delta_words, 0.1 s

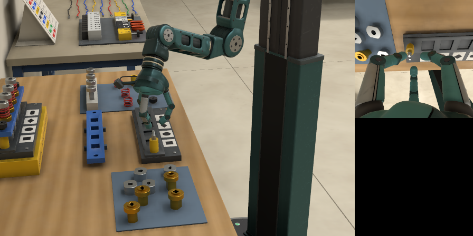R -80 665 1513, 1 100 1, 39 -1 92, 35, tips 0 -27 152, 22 13 151, -22 13 151. Base. Camera 1627, -1 40 92, 100 1 0

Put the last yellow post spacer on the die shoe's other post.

R left 8 up 22 away 55 cw 5 open 7t500497501i503502501m497502501 B500500500
